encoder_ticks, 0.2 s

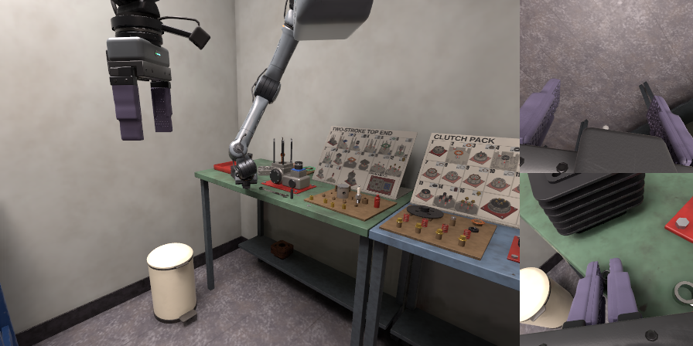R joints 26 17 -91 46 -51 -79 25, 290 -356 19, 13 -81 -57, -99 -16 0, 10. L joints 8 84 -22 117 -80 -12 118, 325 458 361, 0 0 -100, 0 -100 0, 94. Torso joints 699. Base. Camera 113 883 403, 9 -96 -25, -100 -9 -1
2345,2244,1011,2568,1468,1148,2333,10,2141,3005,1795,3379,1137,1917,3386,94,699,0,0,2048

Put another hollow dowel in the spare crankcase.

2375,2205,942,2514,1378,1213,2445,6,2141,3007,1795,3380,1137,1918,3386,94,699,0,0,2048
